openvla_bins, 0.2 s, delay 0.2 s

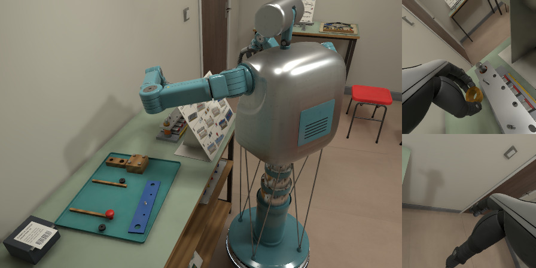R 254 -384 1705, 3 82 57, -50 -48 72, 96, tips 15 -12 123, 21 106 124, 4 106 125. L -165 -170 1577, 3 83 56, -27 55 -79, 29, tips 15 -24 124, 24 -69 125, 7 -68 125. Base. Camera 898, -3 -82 -57

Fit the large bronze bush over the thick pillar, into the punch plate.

128 128 128 128 128 128 255 128 128 128 128 128 128 128 128 128 147 115 142 129 132 132 38 128 128 128 128 128 128 128 128 128 128 128 128
